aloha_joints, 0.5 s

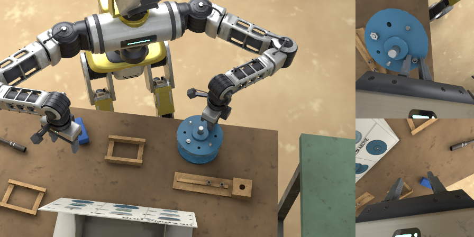R joints 87 68 -64 117 -80 111 -83, 362 -294 962, 0 0 -100, -72 -70 0, 65. L joints 85 51 -75 120 94 -101 -68, 371 182 899, -1 -1 -100, -68 73 0, 20. Torso joints 309. Base. Camera 1249 -288 2466, -50 20 -84, 28 96 6
[1.488, 0.883, -1.310, 2.090, 1.634, -1.762, -1.188, 0.18, 1.524, 1.180, -1.125, 2.049, -1.392, 1.938, -1.446, 0.59, 0.309, 0.000, 0.000, 0.000]

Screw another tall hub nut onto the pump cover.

[1.545, 0.887, -1.352, 2.086, 1.667, -1.747, -0.061, 0.18, 1.540, 1.173, -1.117, 2.040, -1.379, 1.956, -1.442, 0.59, 0.301, 0.000, 0.000, 0.000]
